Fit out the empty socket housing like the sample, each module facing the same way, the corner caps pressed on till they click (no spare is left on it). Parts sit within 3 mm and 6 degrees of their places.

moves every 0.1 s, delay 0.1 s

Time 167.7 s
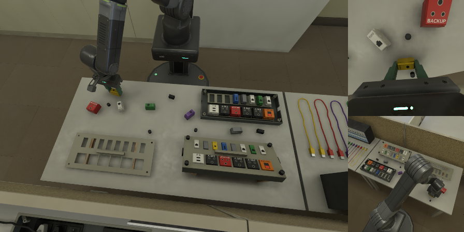C565 R423673363500600501404500528044e460534389

R503470501
R508466501500498500500
R518474500500494500500
R532485498500488500500
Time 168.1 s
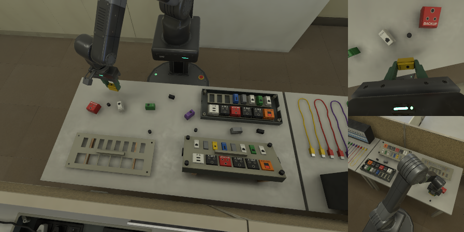C565 R425661363500600500403500526044e465528396

R547494495500483500500
R558498495500479500500
R564499495500476500500
R566499495499475499500
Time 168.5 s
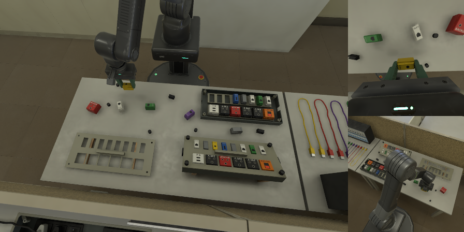C565 R446659361499600501400499499044e477523399

R566500495500475499500
R566500495500476499500
R567500495500476499500
R567499494499475499500
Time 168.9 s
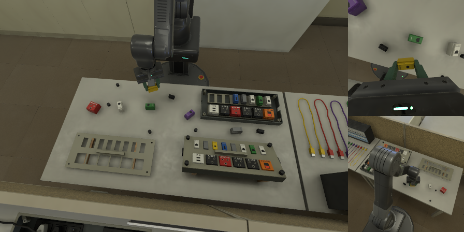C565 R474659359499600501407500463044e492520400

R567499494499475499500
R567500495500475499500
R566500494500475499500
R566500494500475499500
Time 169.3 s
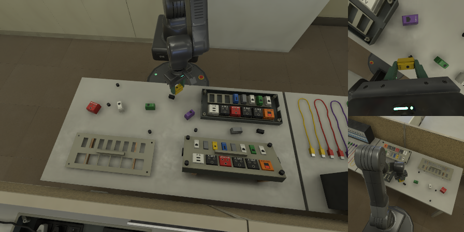C565 R503659356499600500427499432044e507519402

R566500494500476499500
R567499494500476499500
R567499494500475499500
R565500494500476499500
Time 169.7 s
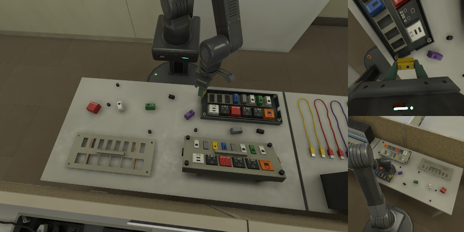C565 R531659354499600500456499410044e521521403

R559500495500478499500
R550501496500481499500
R536506497500486499500
R522511497500492499500
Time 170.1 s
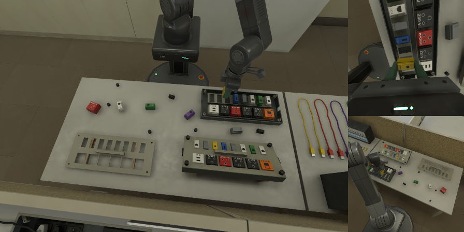C565 R555659352499600500485500401044e533525403

R509516499
R502516500500499500500
hold
R499502500
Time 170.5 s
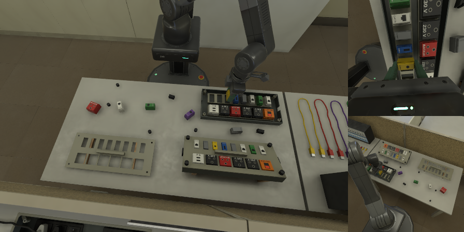C565 R559666352499600500490500400044e539529399

hold
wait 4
R498499501
hold
hold
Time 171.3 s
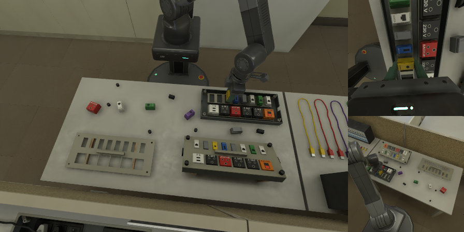C565 R559666352500600500490500400044e539530399

hold
R500500501
R500502501
R500504501
R499505501
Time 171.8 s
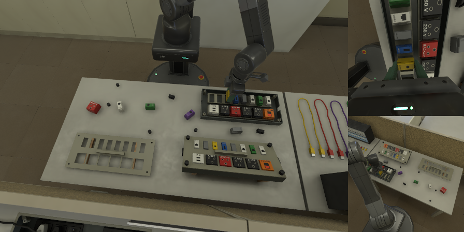C565 R559666352500600500490500400044e540530399

R499505501
R499504501
R499505501
R499505501
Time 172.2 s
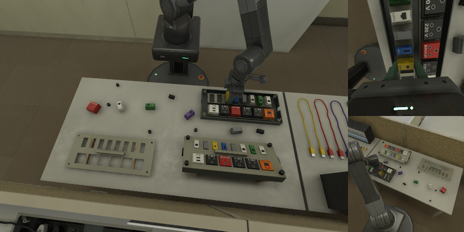C565 R559669352500600500490500400044e541531397

R499505501
R499505501
R500505500
R500505500
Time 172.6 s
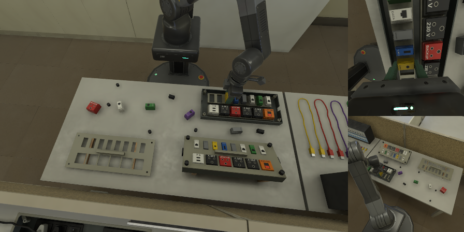C565 R558671352499600500490500400044e542533396

R499504501
R499502501
hold
hold
R499499501
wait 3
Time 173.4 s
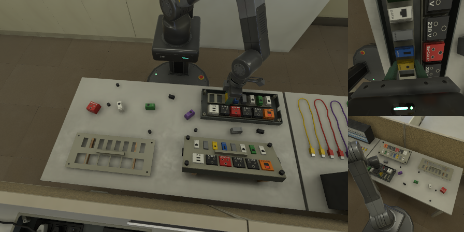C565 R558673352500600500490500400044e543534395

R499499500500500500515
R499499500500500500507
hold
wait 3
R500497501
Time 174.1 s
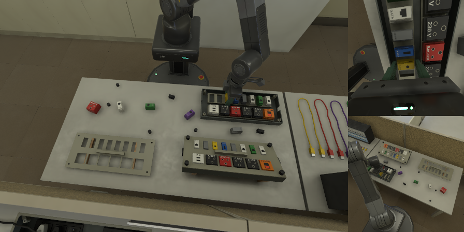C565 R558673352499600500490500400051e543534395

R500491501
R500484500
R499477499500502499500
R500476495500506499500
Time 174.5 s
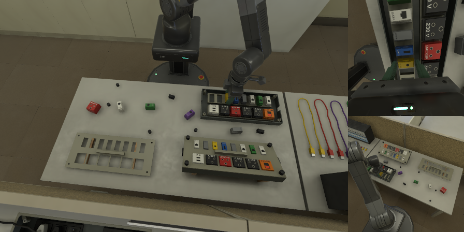C565 R559669352500600500490500400051e541532397

R501484488500513500500
R502493479500521500500
R502498470500531500500
R503499464500538500500
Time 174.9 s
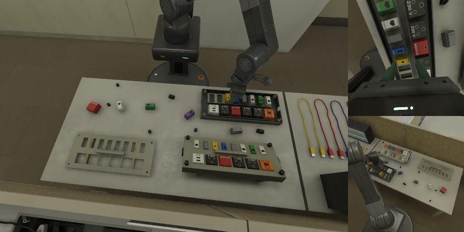C565 R559662346500600500472500404051e538530398

R504500461500541500500
R504500460500541500500
R504499459500542500500
R504499461500540500500
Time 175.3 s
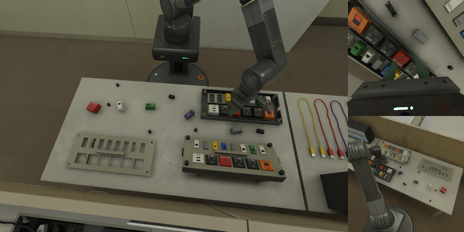C565 R561663330500600500423500436051e539536389

R503499466499535500500
R502501474499528500500
R501506483499520499500
R501509490500511499500
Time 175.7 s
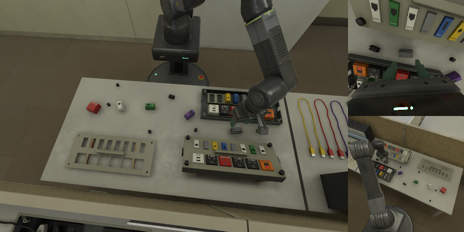C565 R563663315500600500401500484051e540543381

R501505496500504500500
R500500500499501500500
hold
R499499501
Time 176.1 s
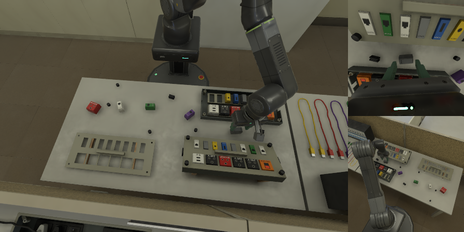C565 R563665312500600500400500494051e541546378

R499502501500500500510
R499508501
R499513502
R499516501
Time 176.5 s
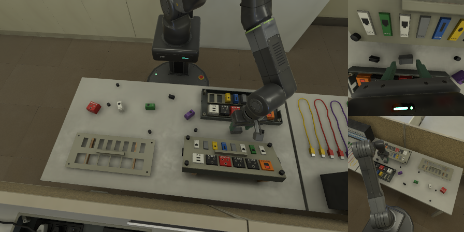C565 R563667312500600500400500494061e541546378

R500514501500500500500
R499510501
R499505501
hold
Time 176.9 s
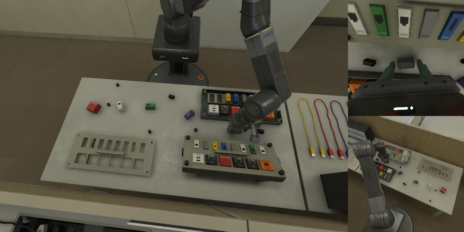C565 R563673312500600500400500494061e543550375

R500500501
hold
hold
R499499500500500500471
hold
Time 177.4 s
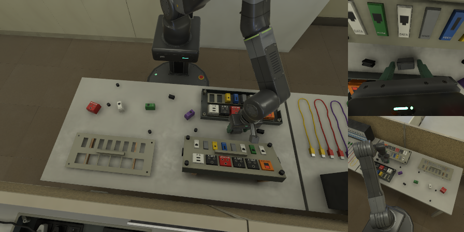C565 R563674312500600500400500494061e543550375

R499499501
hold
hold
hold
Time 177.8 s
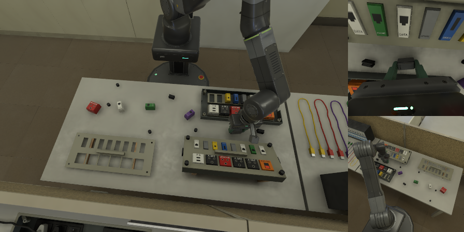C565 R563674312500600500400500494044e543550375

R500496501
R500489501
R499479501
R499467500
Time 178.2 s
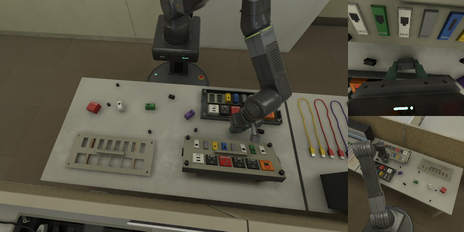C565 R563671312500600500400500494044e543549376

R499465502500498500500
R498473506500495500500
R495486513500488500500
R492494523500478500500
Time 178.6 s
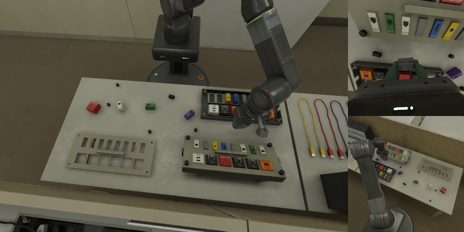C565 R563659314500600500401500489044e539542381

R489497533500468500500
R486499541500460500500
R484499545501456500500
R483499546501454500500
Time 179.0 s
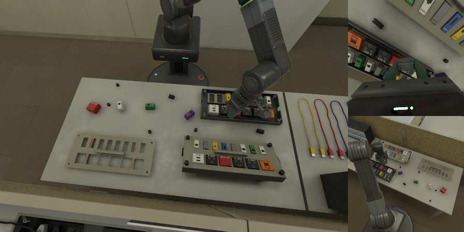C565 R558658328500600500419500441044e537535389

R484499545500455500500
R486499543500458500500
R487501537500464501500
R490506526500474500500
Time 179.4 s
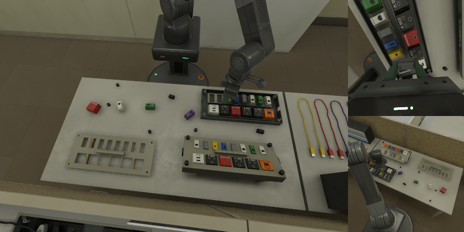C565 R552658347500600500470500404044e533527399

R494512516500484500500
R497518508500493500500
R499517503
R499509500
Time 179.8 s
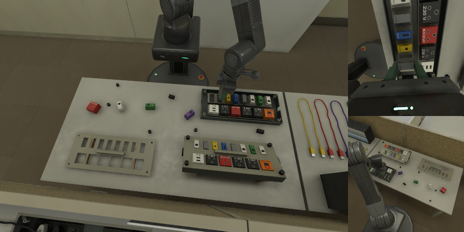C565 R549664353500600500491500400044e534527400

R499502500500500500500
hold
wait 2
R500501501
R500503501
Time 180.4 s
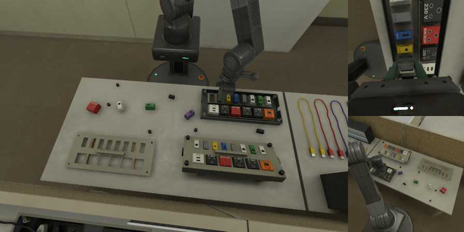C565 R549666353500600500491500400044e535528399

R499505501
R499505501
R499505501
R500505501
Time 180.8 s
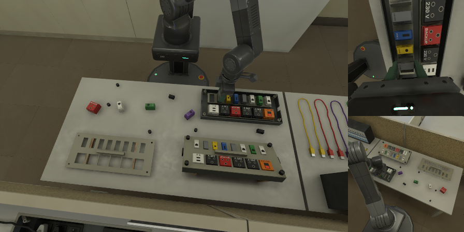C565 R549668353500600500491500400044e536529397

R500505500
R499505500
R499505501
R499505501
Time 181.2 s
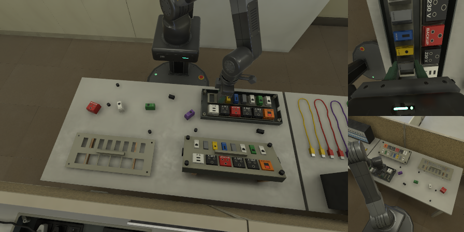C565 R549670353499600500491500400044e537531396

R500505500
R499505500
hold
hold
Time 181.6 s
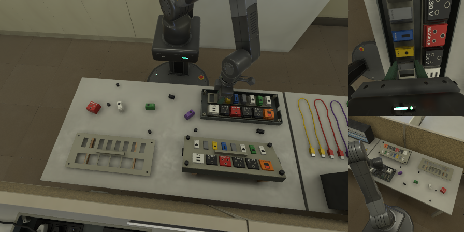C565 R549673353499600500491500400044e538532394

R499500501500500499514
R499500501500500500507
R500500501500500500500
hold
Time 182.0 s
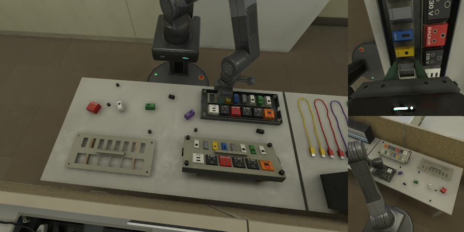C565 R549673353500600500491500400044e538532394

hold
hold
R499497501
R499491500
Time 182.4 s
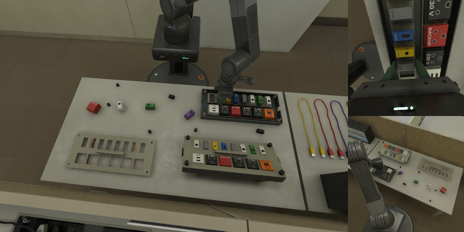C565 R550673353500600500491500400051e538532394

R498483500500501500500
R496477500500502501500
R492476500500505500500
R481484499500512500500
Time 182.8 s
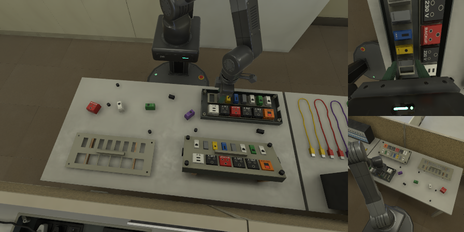C565 R549667353499600500489500401051e535528398

R467494498500521500500
R453499497500530500500
R443500496500537500500
R438499496500541500500
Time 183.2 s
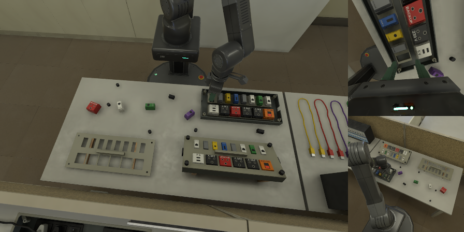C565 R539663352500600500467500406051e527525398

R436499496500542500500
R435499495500543501500
R435500495500543501500
R435500495500542501500
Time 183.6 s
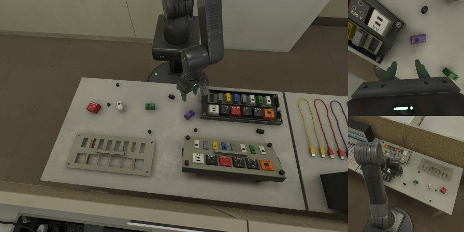C565 R509663349501600501414501449051e513524395

R435500495500542501500
R435500496500543501500
R435500496500543501500
R435499495500542501500
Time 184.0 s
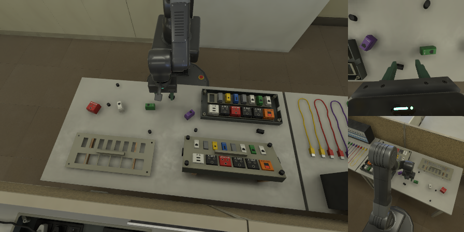C565 R481663347501600501400501510051e497525391

R435499495500542501500
R435500495500542501500
R437500495500541501500
R444500496500537501500
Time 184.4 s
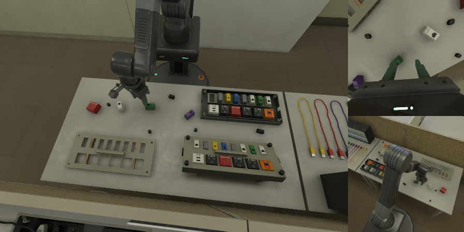C565 R454663344501600500426501567051e482528388

R454500497500531501500
R468504497500522501500
R481507499500513501500
R492505500
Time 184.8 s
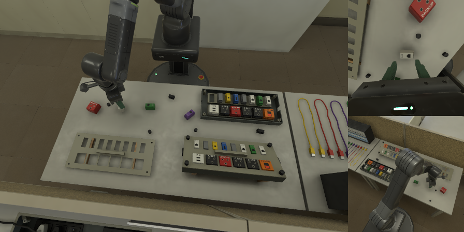C565 R433664343501600500463500593051e470532386

hold
hold
hold
hold
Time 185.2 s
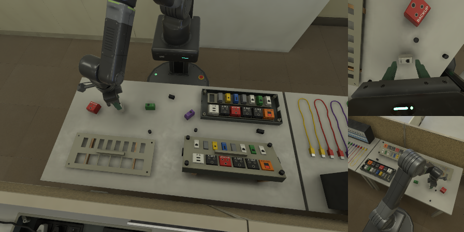C565 R431665343500600500467500595051e469533385

hold
R502499500
hold
hold
hold
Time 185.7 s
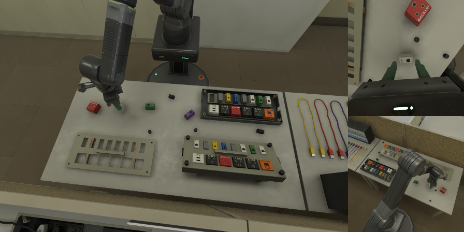C565 R432665342500600500467500595051e469533385

R500506501500502500510
R500513501499503500500
R500517501499503500500
R500516501
R500512501
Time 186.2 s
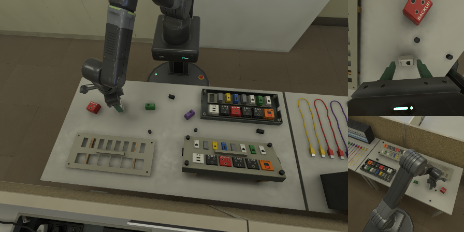C565 R431670342500600500471501596061e468536383

R501507501
hold
hold
hold
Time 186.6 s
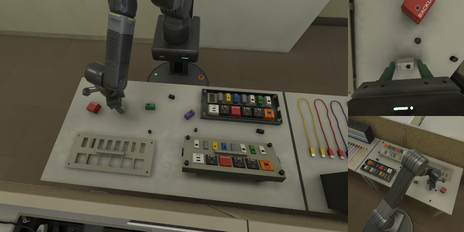C565 R431674343500600499471501596061e467538380

R500500500500500501471
hold
R501499501500500500500
hold
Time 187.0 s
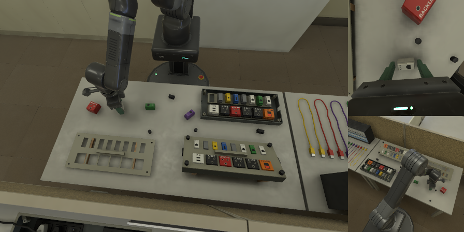C565 R431674342500600500471500596061e467538380

hold
hold
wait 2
R500496500
R500489500
